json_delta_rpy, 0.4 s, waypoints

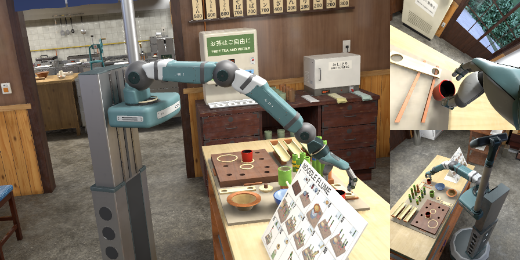R 788 75 86, 0 0 -100, 100 8 0, 63, tips 15 8 124, 24 86 125, 6 86 125. Base. Camera 880 -1406 736, -38 88 -27, 92 37 -8

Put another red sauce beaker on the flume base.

{"arm": {"position": {"x": 0.2, "y": 0.2, "z": -23.7}, "rotation": {"roll": 0.0, "pitch": -0.1, "yaw": 0.0}, "thumb": {"thumb_x": 0.1, "thumb_y": -0.3, "thumb_z": 0.0}, "index": {"index_x": 0.0, "index_y": 0.5, "index_z": 0.0}, "middle": {"middle_x": 0.0, "middle_y": 0.0, "middle_z": -0.1}}}
